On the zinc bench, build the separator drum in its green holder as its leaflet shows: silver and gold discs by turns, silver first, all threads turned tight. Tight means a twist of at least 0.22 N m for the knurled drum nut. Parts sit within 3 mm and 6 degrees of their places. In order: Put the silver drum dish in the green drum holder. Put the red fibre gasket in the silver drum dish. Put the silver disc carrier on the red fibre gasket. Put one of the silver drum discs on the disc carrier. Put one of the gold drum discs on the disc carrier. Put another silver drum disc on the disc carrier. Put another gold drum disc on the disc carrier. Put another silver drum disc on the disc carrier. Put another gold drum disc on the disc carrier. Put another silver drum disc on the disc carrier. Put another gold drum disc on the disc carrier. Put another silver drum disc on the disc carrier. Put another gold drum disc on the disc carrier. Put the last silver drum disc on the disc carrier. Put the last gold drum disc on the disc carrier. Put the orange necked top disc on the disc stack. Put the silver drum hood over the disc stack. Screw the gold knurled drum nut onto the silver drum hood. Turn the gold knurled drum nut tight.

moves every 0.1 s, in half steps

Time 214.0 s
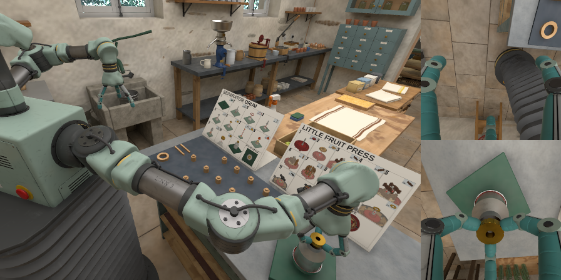C534 R576638331500600501600500502031t500475632i520511632m480511632e509588310 L390607487500600500596500471142t500582647i571459647m429459647e321557475

Rt500505497i494496496m505495496
hold
hold
R497496497500498500500t500504498i495496498m505497497
R497494497500490500500t500501499i498499499m502499499
R496494499500452500500t500499500i501500500m499500500
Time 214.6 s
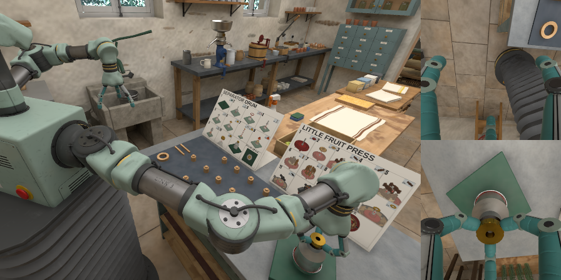C534 R576638331500600501600500501032t500474632i521511632m479511632e509588310 L390607487500600500596500471142t500582647i571459647m429459647e321557475

R498496500500410500500t500498500i502501500m498501500
R498496500500374500500t500497500i503501500m497502500e501486504
R496496499500356500500
R496496499502348500500
R496496499500346500500
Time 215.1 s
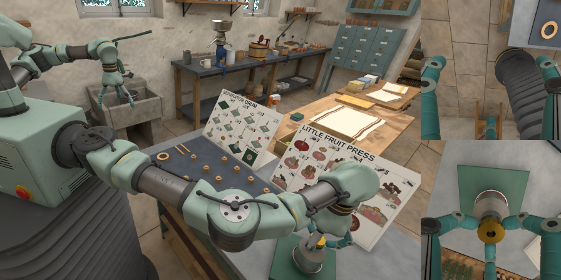C534 R576638331499600500572501570039t500471632i524513633m476513632e509585309 L390607487500600500596500471142t500582647i571459647m429459647e321557475

R498496500500344500500i501501500e504484507
R498496500500344500500
R498496500500344500500t500501500m500501500
R496498499500344500500
R497496497500344500500e501486502
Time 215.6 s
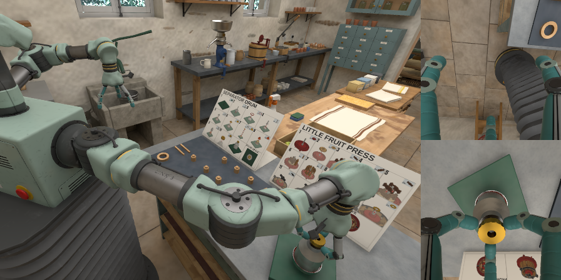C534 R576638331499600499476501597040t500471632i525514633m476513632e509581309 L390607487500600500596500471142t500582647i571459647m429459647e321557475

R497496497502344500500
R496496499502344500500
R496496499500344500500
R496496499500344500500e500490502
R496496499500344500500
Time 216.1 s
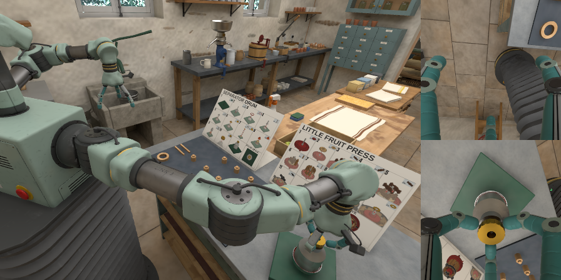C534 R576638331500600499404500528040t500472632i525514633m476514632e508578309 L390607487500600500596500471142t500582647i571459647m429459647e321557475

R496498499500344500500
R498498500500344500500
R499496498500344498500e503490503
R499496498502344500500
R497496497502344500500
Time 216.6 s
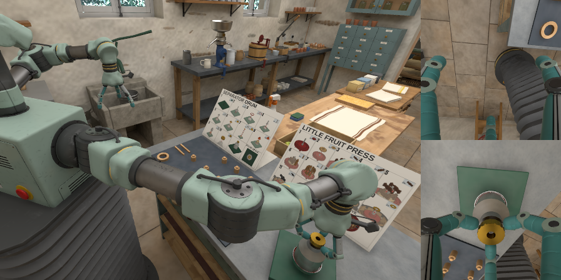C534 R576638331500600499428500431040t500472632i525514633m476514632e508576309 L390607487500600500596500471142t500582647i571459647m429459647e321557475

R497496497500344500500e501490504
R496496499500344498500
R496496499500344500500
R497496497500344500500e504494507
R497496497500344500500
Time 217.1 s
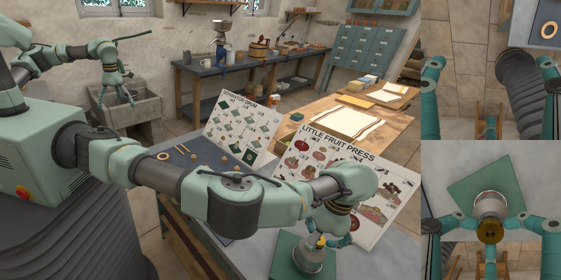C534 R576638331501600500524500403040t500472632i525514633m476514632e508573309 L390607487500600500596500471142t500582647i571459647m429459647e321557475

R498498500502344500500
R498498500500352500500
R498498500500390500500
R496496499
hold
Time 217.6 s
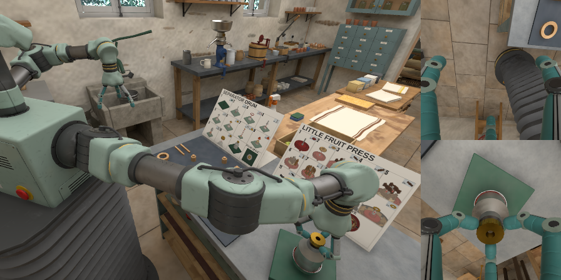C534 R576638331500600500589500455040t500472632i525514633m476514632e508571310 L390607487500600500596500471142t500582647i571459647m429459647e321557475

hold
hold
hold
Rt500504500i496498500m503498500
R498498500500510500500t500505500m504498500
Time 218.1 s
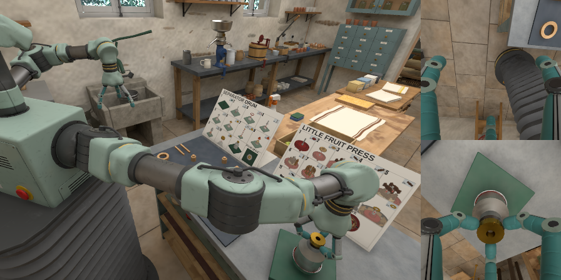C534 R576638331500600500591500458037t500473632i523513633m477513632e508571310 L390607487500600500596500471142t500582647i571459647m429459647e321557475

R498498500500548500500i496498500e505512505
R498498500500590500500t500499500i496498500m504498500
R499496498500626500500t500500499i498499499m502499499
R499498498500644500500t500504497i494497496m506496496e503514503
R496498499500652500500t500508496i490495494m509494494
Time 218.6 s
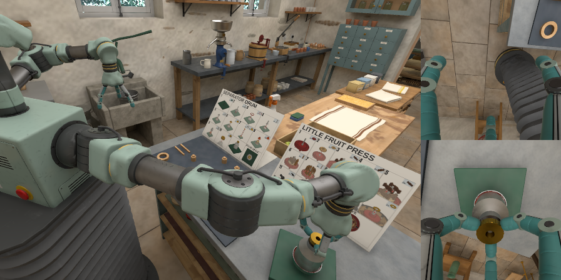C534 R576638331500600500546500411033t500474632i521511632m479512632e508573309 L390607487500600500596500471142t500582647i571459647m429459647e321557475

R496496499500656498500t500508496i489495494m510493494
R496496499500656498500i490495495e500514498
R496496499500656500500t500507497i491495495
R498496500500656500500
R498496500500656500500e506514508
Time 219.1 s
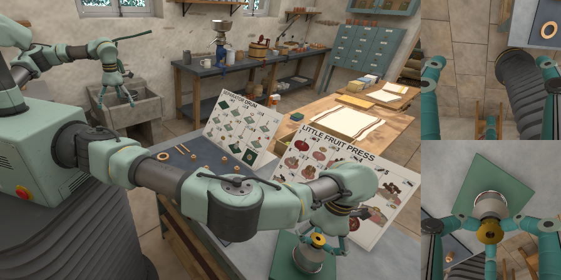C534 R576638331500600500447500415032t500475632i520511632m479512632e508575309 L390607487500600500596500471142t500582647i571459647m429459647e321557475

R498496500500656500500
R496496499500656500500e507522506
R498496500500656500500
R498496500500658500500
R499496498500658500500
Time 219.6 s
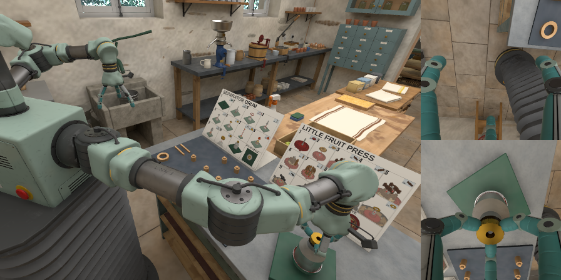C534 R576638331500600500400500504032t500475632i520511632m480512632e508578309 L390607487500600500596500471142t500582647i571459647m429459647e321557475

R497496497500656500500e504514507 Le506502501
R497496497500656500500 Le504494499
R496496499500656500500
R498496500500656500500
R498496500500656500500e506518510 Le506498499
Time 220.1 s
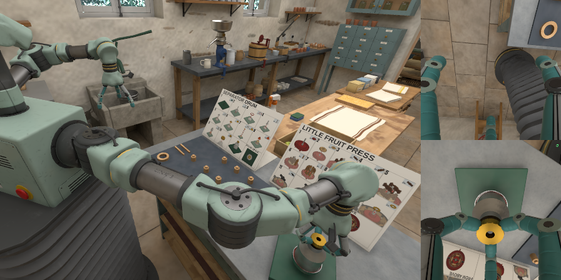C534 R576638331500600500453500588031t500475632i520511632m480512632e508581309 L390607487500600500596500471142t500582647i571459647m429459647e321556475

R498496500500656500500m509493495
R498496500500656500500
R496496499500656500500
R497496497500656500500e504522509
R497496497500656500500
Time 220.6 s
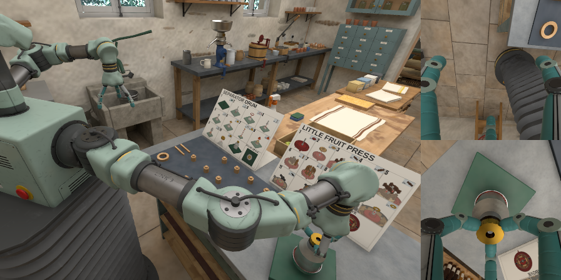C534 R576638331500600500553500585031t500475632i520511632m480512632e509584309 L390607487500600500596500471142t500582647i571459647m429459647e321556475

R497496497502658500500
R497496497500658500500m509492494
R496496499500650500500
R496496499500610500500
hold
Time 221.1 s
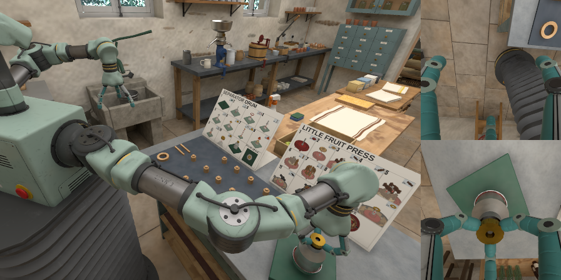C534 R576639331499600500599500512031t500475632i520511632m479511632e509587310 L390607487500600500596500471142t500582647i571459647m429459647e320556475

hold
hold
hold
hold
Rt500505498i493496497m507494496
R497496497500490500500t500502499i498499499m502498499e502508507
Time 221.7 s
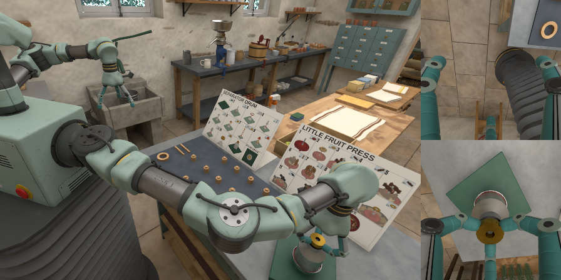C534 R576639331500600501600500500032t500475632i520511632m479511632e509587310 L390607487500600500596500471142t500582647i571459647m429459647e320556475

R497496497500452500500t500499500i501500500m499500500
R499496498500410500500t500498500i502501500m498501500
R498496500500374500500t500497500i503501500m498502500
R498496500500356500500m498502500
R496496499500348500500i501500499e505482505
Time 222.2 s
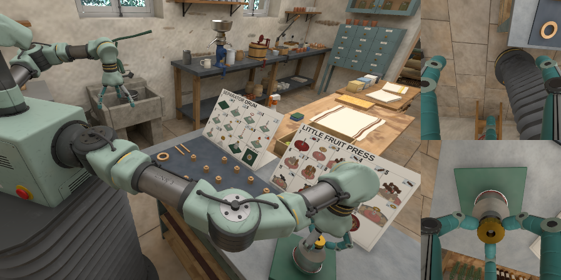C534 R576638331499600500579501562039t500472632i524513633m477513632e509586310 L390607487500600500596500471142t500582647i571459647m429459647e321556475

R496496499502346500500
R496496499502344500500
R498496500500344500500
R498496500500344498500e501484502
R496498499500344498500
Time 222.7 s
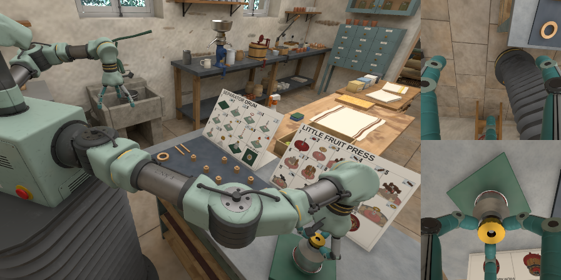C534 R576638331499600500486500599039t500471632i524513632m476513632e509582309 L390607487500600500596500471142t500582647i571459647m429459647e321556475

R497498497500344500500
R497496497500344500500e505488505
R498496500500344500500
R496496499500344500500m499501500
R496496499500344500500i501500501e500488502
